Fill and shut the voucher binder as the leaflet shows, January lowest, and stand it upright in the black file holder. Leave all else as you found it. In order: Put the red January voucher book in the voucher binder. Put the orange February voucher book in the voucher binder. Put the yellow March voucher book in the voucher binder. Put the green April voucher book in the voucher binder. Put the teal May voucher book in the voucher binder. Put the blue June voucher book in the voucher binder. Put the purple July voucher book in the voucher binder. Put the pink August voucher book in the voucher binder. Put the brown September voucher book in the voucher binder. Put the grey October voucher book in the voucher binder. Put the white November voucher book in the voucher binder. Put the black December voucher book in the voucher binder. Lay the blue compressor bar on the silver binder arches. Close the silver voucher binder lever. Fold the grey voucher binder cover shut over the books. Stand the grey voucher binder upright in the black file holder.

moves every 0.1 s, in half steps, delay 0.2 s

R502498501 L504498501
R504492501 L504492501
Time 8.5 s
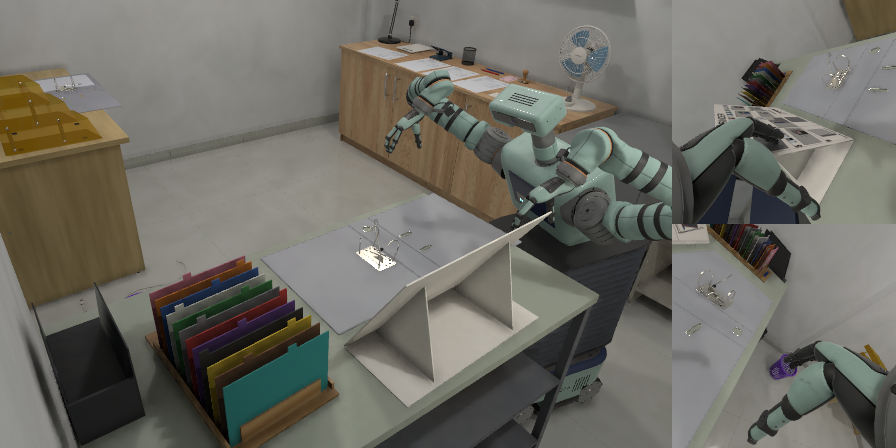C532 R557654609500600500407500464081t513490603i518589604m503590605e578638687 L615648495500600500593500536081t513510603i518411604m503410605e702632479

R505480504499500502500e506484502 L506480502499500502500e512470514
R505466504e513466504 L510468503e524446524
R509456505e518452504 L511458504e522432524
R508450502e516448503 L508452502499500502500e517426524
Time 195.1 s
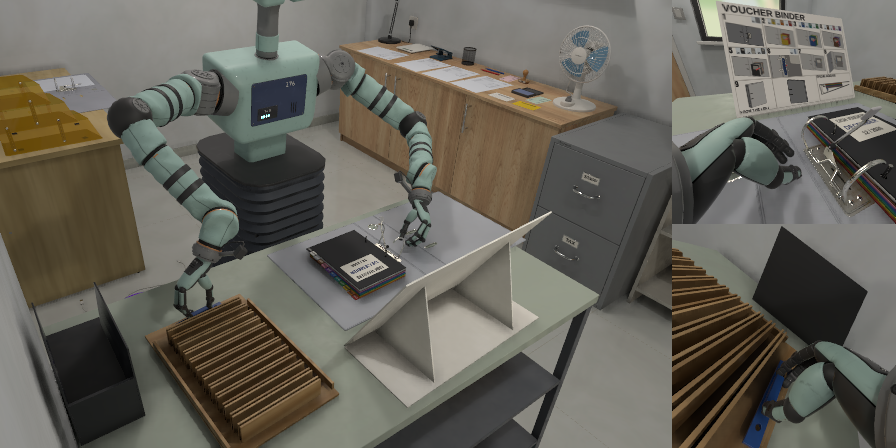C532 R431690466513598484422500437030t511513604i518559606m503552604e393601516 L553691540443571459441499581013t513474605i518448605m504447605e568652651

R538426527500482500500
R564452542500470500500e510474503
R580474546500462500500t504519496
R585490550500458500500
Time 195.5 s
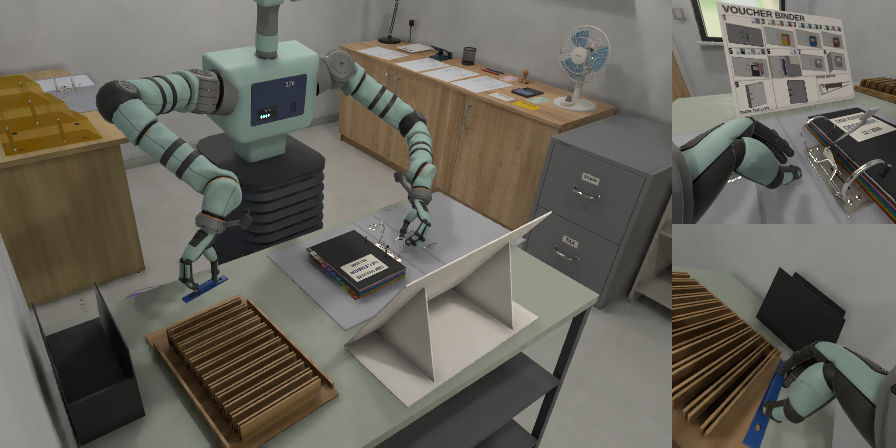C532 R437674470515598485429500429030t511513604i518559606m503552604e388593519 L553691541443571459441499581013t513474605i518448605m504447605e568652651

R584496552500458500500
R582496553500458500500
R584494554500458500500
R584494552501458498500e547502492
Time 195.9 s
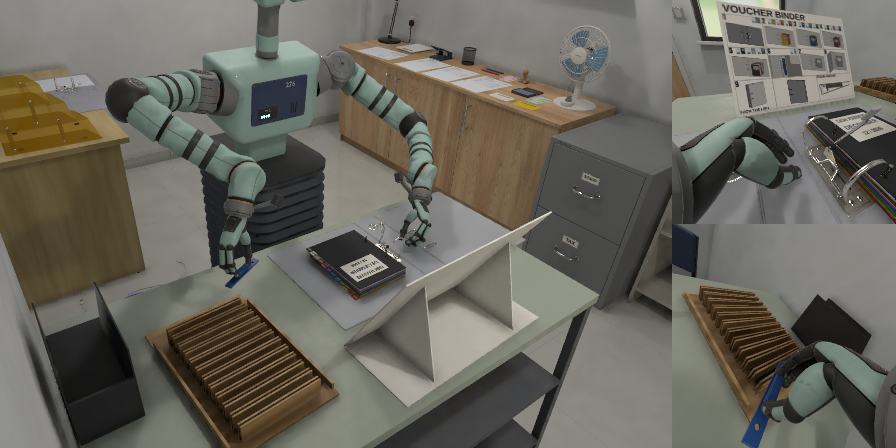C532 R456672481518598490455499411030t512513604i517560606m503552604e394591518 L553691540443571459441499581013t513474605i518448605m504447605e568652651

R585494550501458498500
R586494553500458500500m500501501
R584494552500458500500
R582494551501458498500
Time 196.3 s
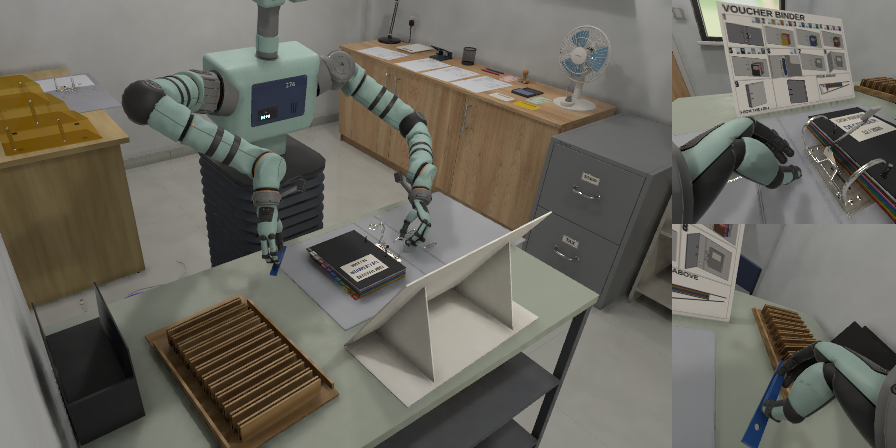C532 R475671493520598496486499401030t512513604i517560606m503552604e403591516 L553691540443571459441499581013t513474605i518448605m504447605e568652651

R584496552503460499500e551504497
R584494552501460498500e559506500
R585494550501458498500e556510501
R585496550500458500500e558514504
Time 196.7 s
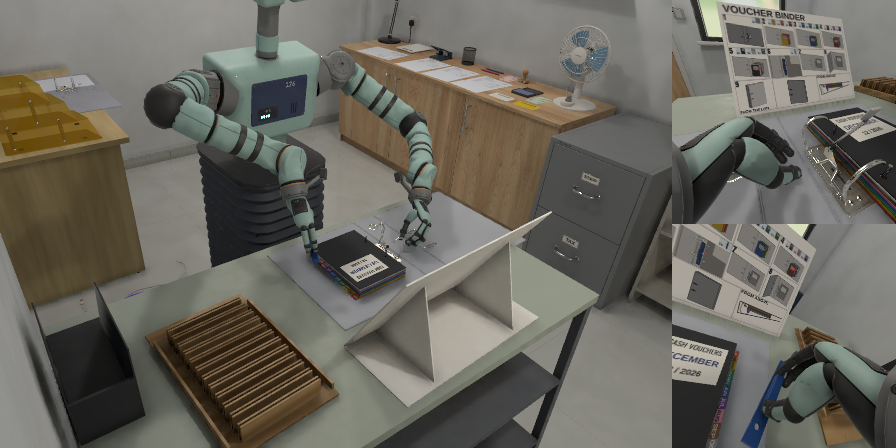C532 R494671504520598503518500402030t512513604i517560606m503553604e414593515 L553691540443571459441499581013t513474605i518448605m504447605e568652651

R585492550501458498500e556508507
R578498550501462498500
R570508545501470498500
R563514541501480498500
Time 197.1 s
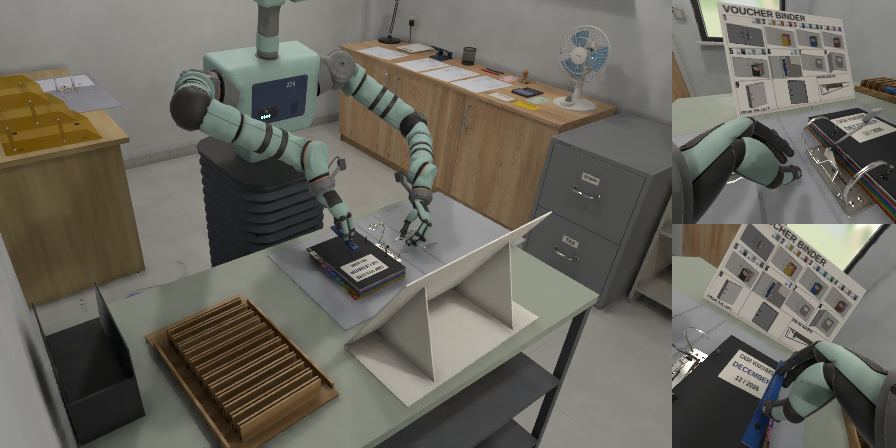C532 R513670516518598510548500412030t512513604i517560606m503553604e427594516 L553691540443571459441499581013t513474605i518448605m504447605e568652651

R550522533501490498500
R540524527
R530524524
R523520520
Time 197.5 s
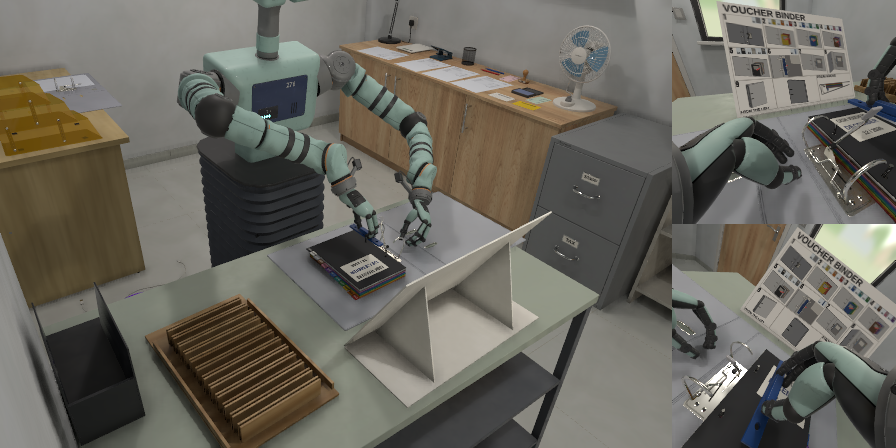C532 R526675524516598512559500419030t512513604i517560606m503553604e439599519 L554691541443571459441499581013t513474605i518448605m504447605e568652651

R513510511
R503502505
hold
hold
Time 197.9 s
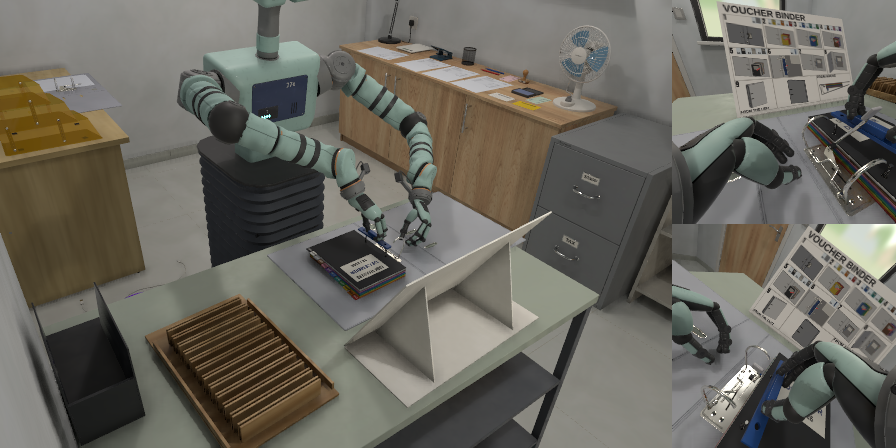C532 R531679528517598512559500419030t512513604i517560606m503553604e445603521 L554691541443571459441499581013t513474605i518448605m504447605e568652651

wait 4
R496496499
hold
hold
R497498501
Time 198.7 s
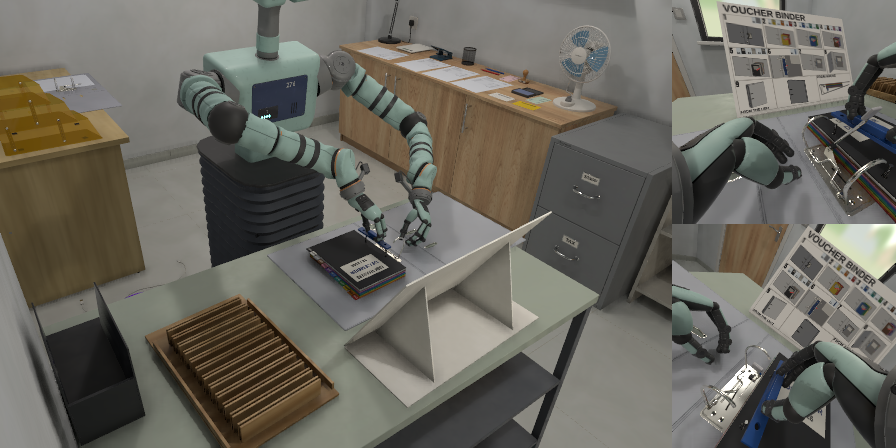C532 R531679527517598512559500419030t512513604i517560606m503553604e445603521 L554691541443571459441499581013t513474605i518448605m504447605e568652651

hold
R499500502500502500500
R503504503498506499500
R505506504498508499500
R505506504498508499500
R501506504
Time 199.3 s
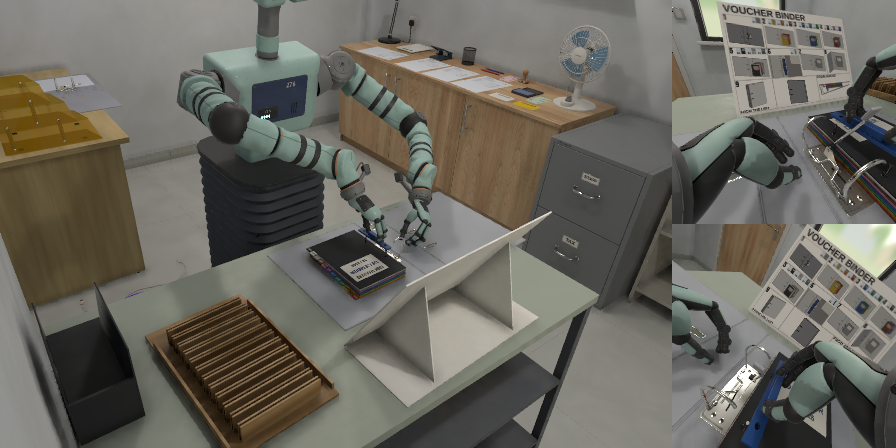C532 R531680528517598511557500418030t512513604i517560606m503553604e446604521 L553691541443571459441499581013t513474605i518448605m504447605e568652651

R497504503500502500500e509500505
R497502501
R501502498
R498504499
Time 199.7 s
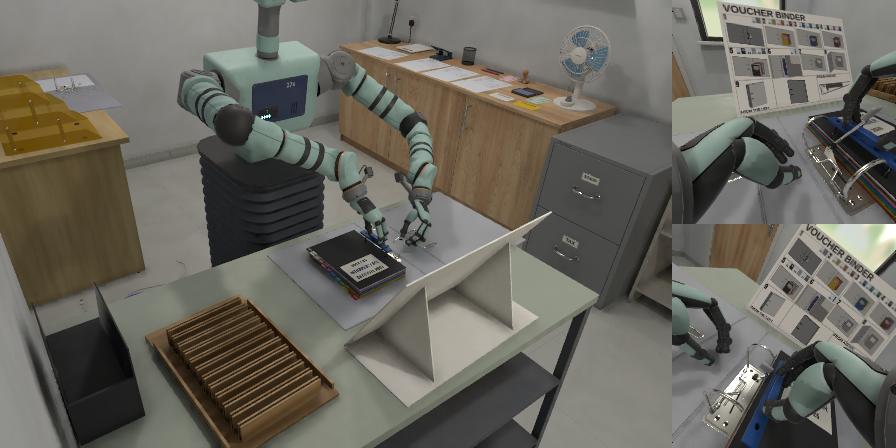C532 R532682528518598510554499416030t512513604i517560606m503553604e448605522 L554691541443571459441499581013t513474605i518448605m504447605e568652651

R497504501
R497506501
R497506501
R497506501
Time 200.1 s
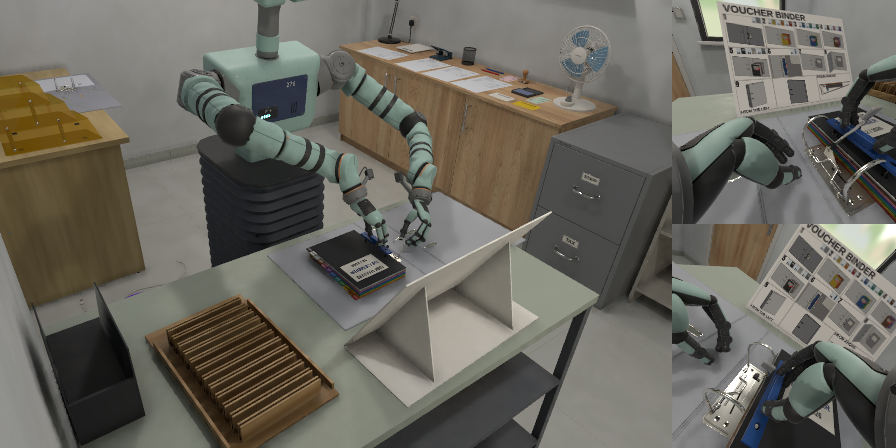C532 R532683528518598510554499416030t512513604i517560606m503553604e448606522 L554691541443571459441499581013t513474605i518448605m504447605e568652651

R497506501
R497508501t504519497m500501501
R497508501
hold
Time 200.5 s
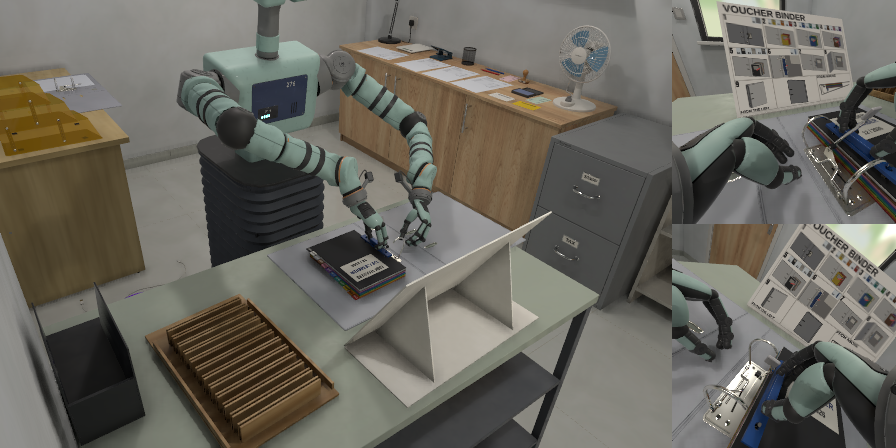C532 R532685528518598510554499416030t512513604i517560606m503553604e449607523 L553691541443571459441499581013t513474605i518448605m504447605e568652651

R497498501
hold
hold
Rt502512498i500488497
Rt500502500i500498500
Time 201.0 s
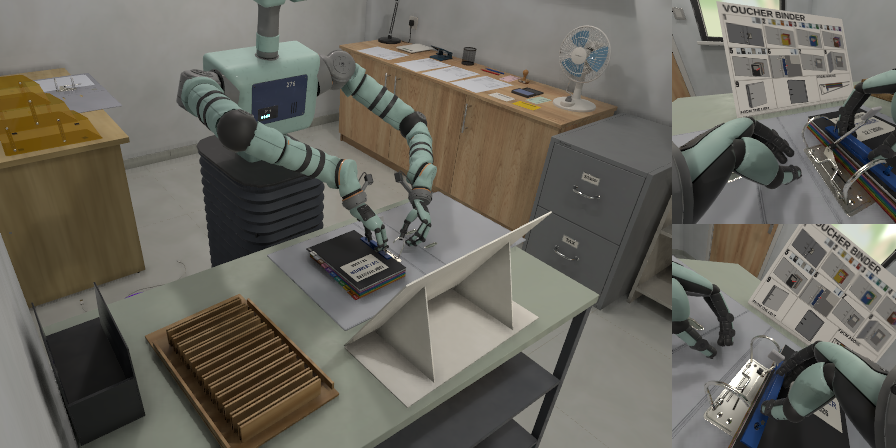C532 R532687528518598510554499416031t512513604i518560606m503553605e449608523 L553691541443571459441499581013t513474605i518448605m504447605e568652651

Rt500499500i500501500m500501500
Rt500498500i499501500m500502500
Rt500498500i500502500m500503500
Rt500498500i500502500m500504500
Rt501494500i500508499m500511500
Ri500509499m500514500
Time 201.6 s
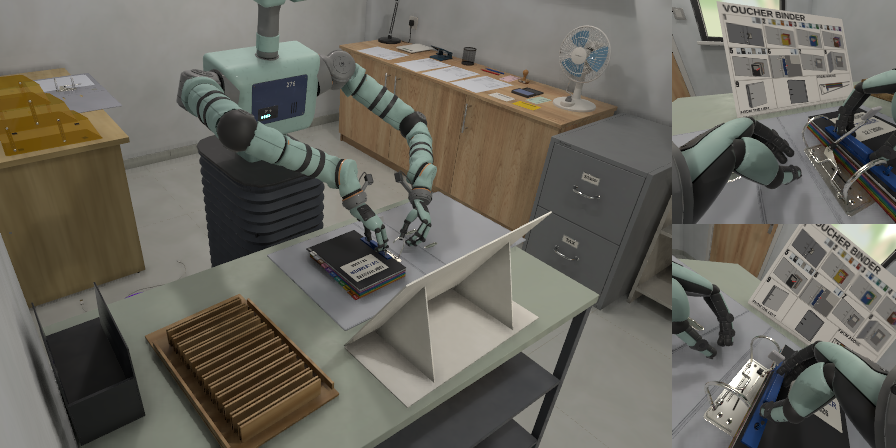C532 R532687528518598510554499416036t512510605i518562606m503555605e449608523 L554691541443571459441499581013t513474605i518448605m504447605e568652651

Rt500497500i500506499
Rt500501500
Ri500504500
hold
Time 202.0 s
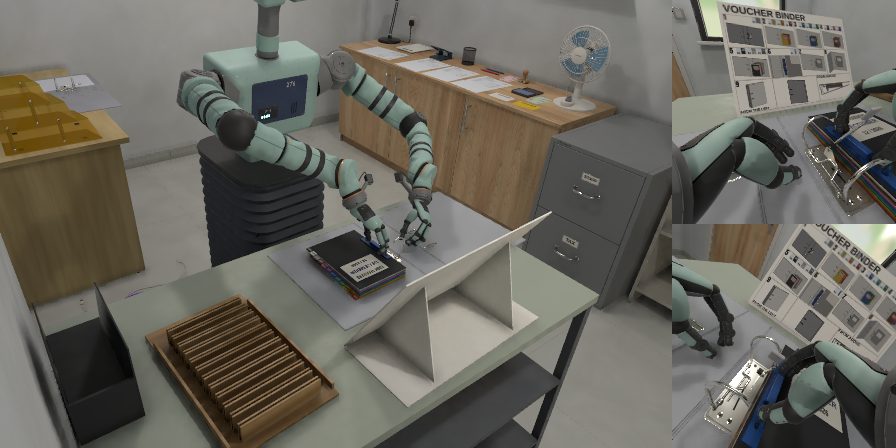C532 R532687528518598510554499416048t513508605i518568605m503569605e449608523 L553691541443571459441499581013t513474605i518448605m504447605e568652651

Ri500504500
R498496499i500505500
R496484499
R494458498
R491438501496498499500i500504500
R486426512489496496500i500499500
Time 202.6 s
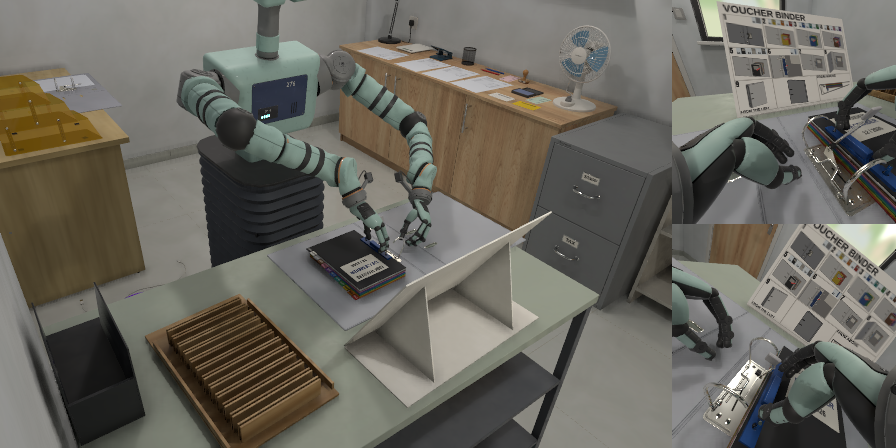C532 R532684528518598510554499416050t513508605i518571605m503570605e448608522 L554691541443571459441499581013t513474605i518448605m504447605e568652651

R487432527481492494500i500498500e495454503
R496454539478490495500
R508478542480492496500
R522500536i500499500
